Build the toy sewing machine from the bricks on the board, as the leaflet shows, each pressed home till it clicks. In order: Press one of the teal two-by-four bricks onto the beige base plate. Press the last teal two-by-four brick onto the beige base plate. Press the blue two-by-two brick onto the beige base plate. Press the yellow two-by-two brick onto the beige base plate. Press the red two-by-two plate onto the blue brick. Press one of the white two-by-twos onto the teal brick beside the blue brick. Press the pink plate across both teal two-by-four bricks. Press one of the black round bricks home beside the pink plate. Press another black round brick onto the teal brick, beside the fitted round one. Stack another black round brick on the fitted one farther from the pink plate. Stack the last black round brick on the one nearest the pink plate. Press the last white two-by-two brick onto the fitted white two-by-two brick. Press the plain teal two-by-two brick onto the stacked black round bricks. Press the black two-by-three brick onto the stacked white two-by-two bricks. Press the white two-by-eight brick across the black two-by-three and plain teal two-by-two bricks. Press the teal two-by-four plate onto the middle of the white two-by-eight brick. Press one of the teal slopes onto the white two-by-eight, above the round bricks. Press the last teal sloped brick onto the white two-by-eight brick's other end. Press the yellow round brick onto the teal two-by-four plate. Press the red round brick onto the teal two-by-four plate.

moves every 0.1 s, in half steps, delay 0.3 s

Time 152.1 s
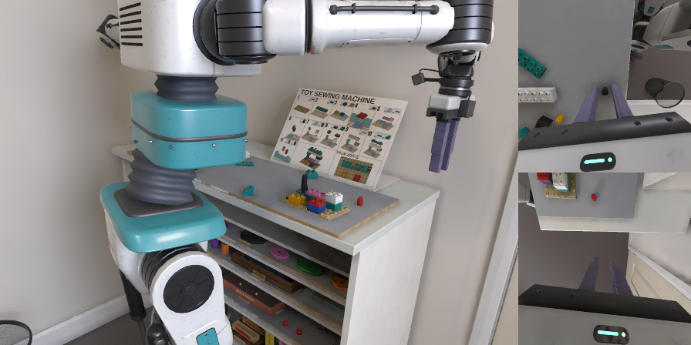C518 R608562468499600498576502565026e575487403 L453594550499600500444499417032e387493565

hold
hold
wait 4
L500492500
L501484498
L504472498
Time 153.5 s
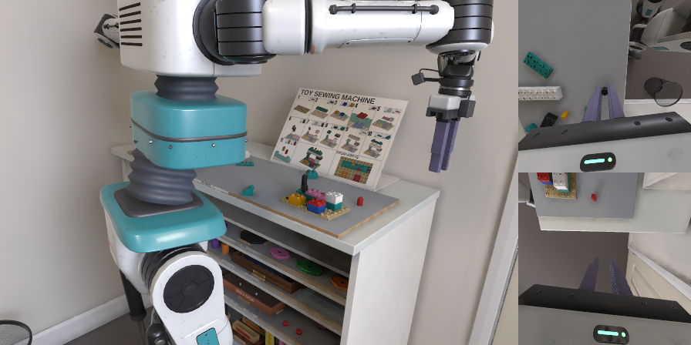C518 R608562468499600498576502565026e575488403 L455587549499600499442499418014e386492564

L586484462500524500500
L584484453498526499500e625498538
L578484447498526499500
L574482442499528497500
L570484438498530499500
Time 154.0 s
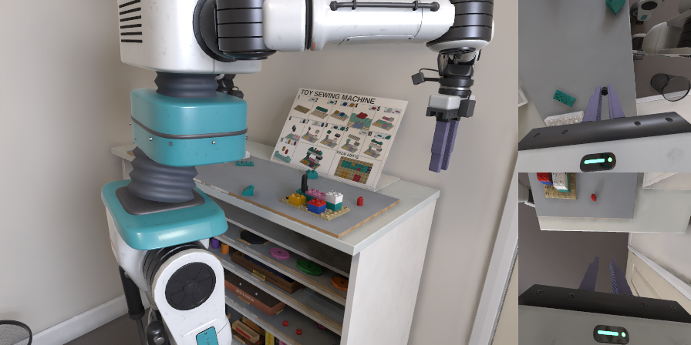C518 R608562468499600498576502565026e575487403 L477582540498600499427498431014e412495578

L570486438500530500500
L573486437500530500500e619492483
L575486436498530499500
L575484436498530499500
L573484437498530499500
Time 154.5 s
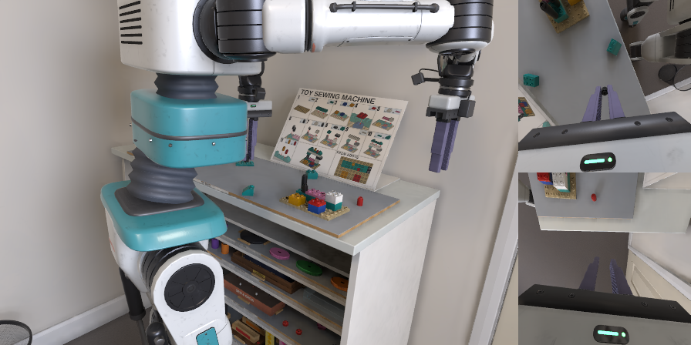C518 R608562468499600498576502565026e575487403 L497578524498600500411498454014e446495581

L573484437499528497500
L575486436499528497500
L576486435498526499500e581490442
L574488438498522499500
L566500444499520497500
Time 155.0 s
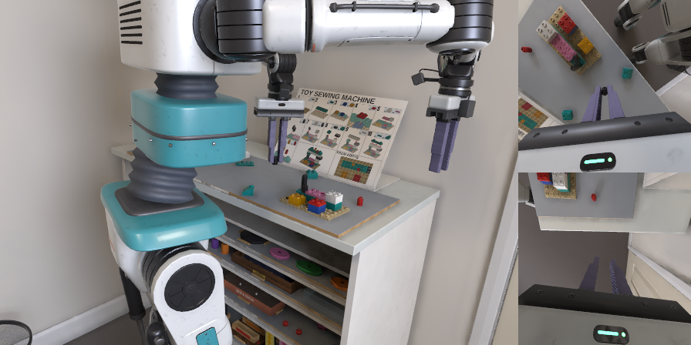C518 R608562468499600498576502565026e575487403 L520573504498600500401498483014e480493567

L553514453499516497500
L531528472499510497500
L513540491
L503534499
L501522503500500500500
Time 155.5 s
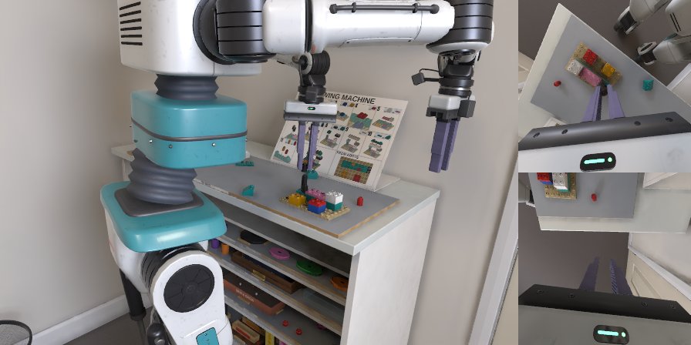C518 R608562468499600498576502565026e575487403 L535574491498600500400498500014e494493554

hold
L500502500
hold
L500500500
hold
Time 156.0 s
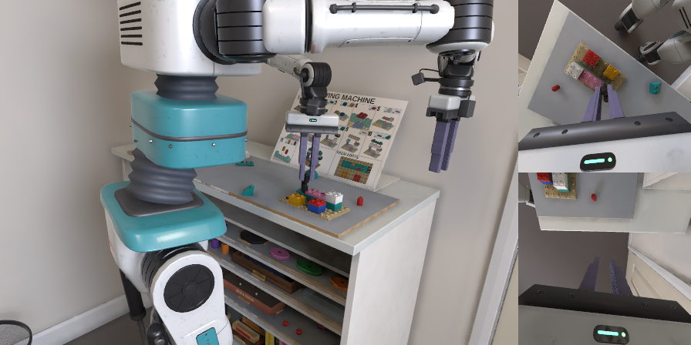C518 R608562468499600498576502565026e575487403 L536580490499600500400499501014e495498553

L499502502
L499504502
L499506502
L499506502
hold
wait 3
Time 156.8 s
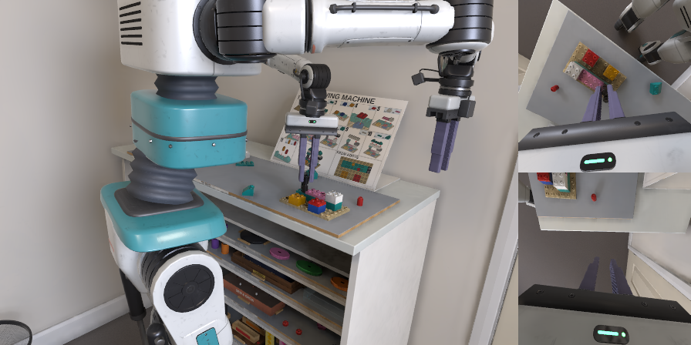C518 R608562468499600498576502565026e575487403 L536581491499600500400499501014e495498553

L500502500
hold
L500504500
hold
L499504502
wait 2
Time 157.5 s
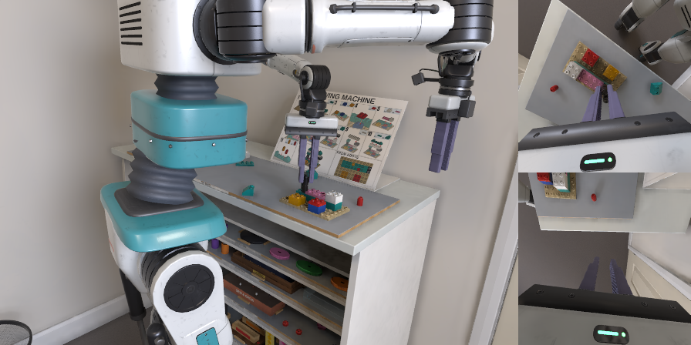C518 R608562468499600498576502565026e575487403 L536582491499600500400499501014e495498553

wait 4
L499506502
L499508502
L499508502
L499508502
L499510502
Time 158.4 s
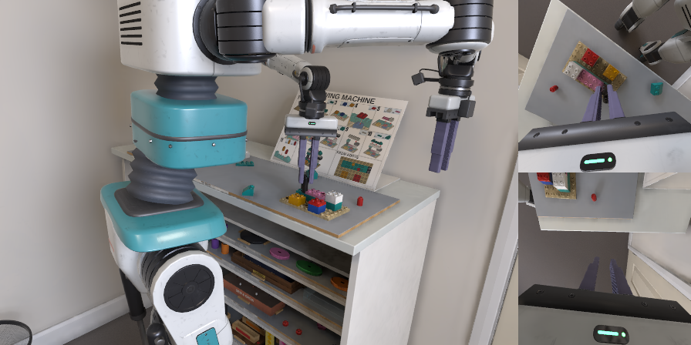C518 R608562468499600498576502565026e575487403 L536583491499600500400499501014e495499553

hold
L499512502
hold
hold
hold
L500500500
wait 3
L500502500500500500520
hold
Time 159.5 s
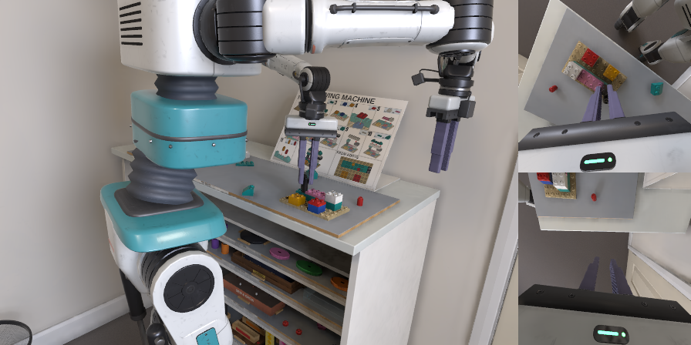C518 R608562468499600498576502565026e575487403 L535583491499600500400499501014e495499553

hold
hold
hold
hold
hold
hold
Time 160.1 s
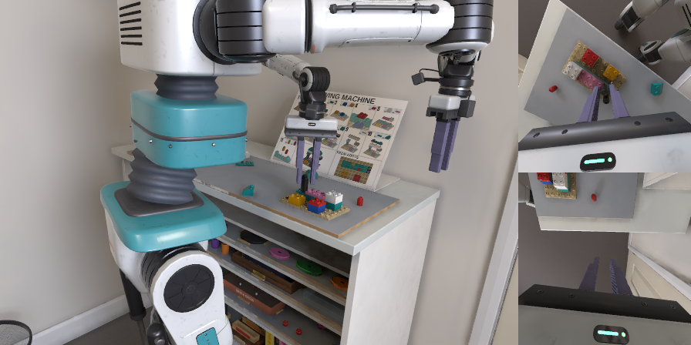C518 R608562468499600498576502565026e575487403 L535583491499600500400499501034e495499553

L500492500500500500516
L500482500
L499468502
L493460507500498500500
L475464525500494500500
L457474546500492500500
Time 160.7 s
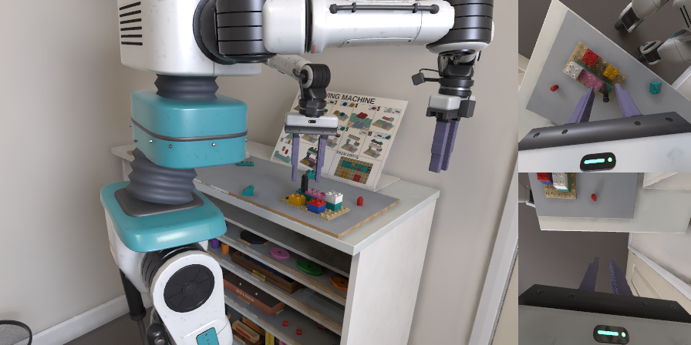C518 R608562468499600498576502565026e575487403 L535580491499600500400499501050e495498553

L443490561499488502500
L436502568499486502500
L434508572500484500500
L431508572502482501500
L431506572501480503500
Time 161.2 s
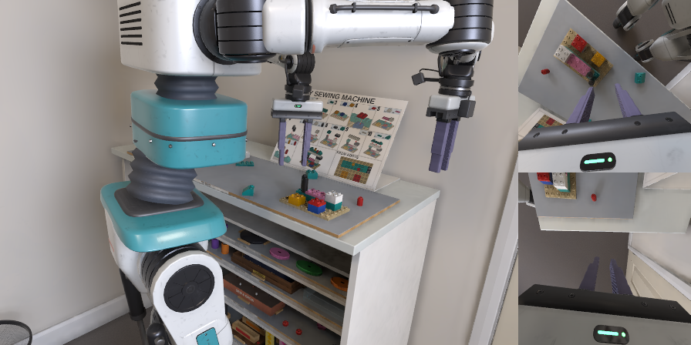C518 R608562468499600498576502565026e575487403 L525573502499600499400499493050e485493563

L433504573501480503500e403492541
L433506573502480501500
L434506572502480501500
L432508571501478503500
L432506571499478502500
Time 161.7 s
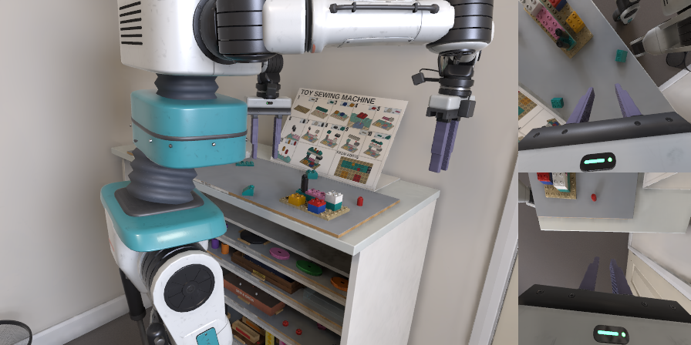C518 R608562468499600498576502565026e575487403 L506575523499600499403499475050e460493577

L431506572500478500500
L433506573502476501500
L433506573501476503500
L434504572501478503500
L428506570502478501500
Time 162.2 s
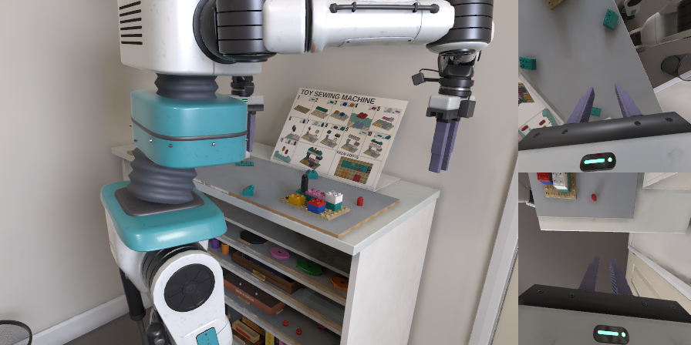C518 R608562468499600498576502565026e575487403 L487577543500600499411499455050e426493581

L423510570502476501500
L421510566502476501500
L423508563502478501500e421504446
L423508563502478501500
Re502502501 L421506562500478500500e440506446
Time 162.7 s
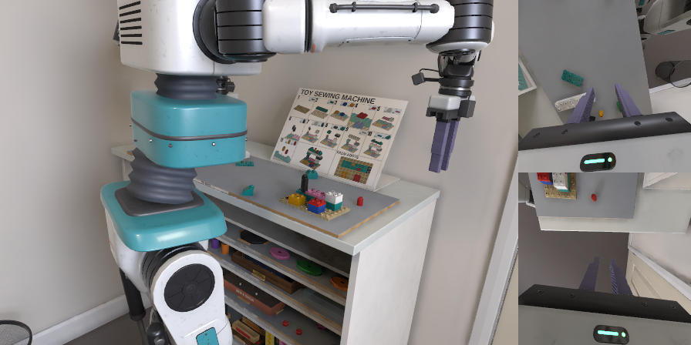C518 R608562468499600498576502565026e575487403 L467579562499600499423499436050e396493571

L420506560500478500500
L422506560502480501500
R500502500 L422508560501482503500
L423510563502482501500e477504469
L423510563502482501500
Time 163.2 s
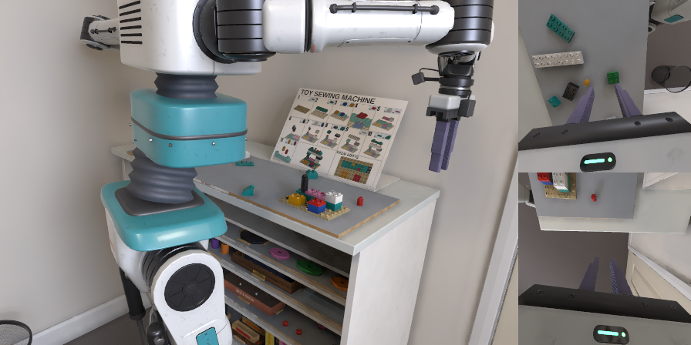C518 R608562468499600498576502565026e575488403 L445581580500600498438499421050e377494556

L425512559502484501500
L433520550502486501500e495504492
L447530540500490500500
L471538524502494501500
L493544507502496501500
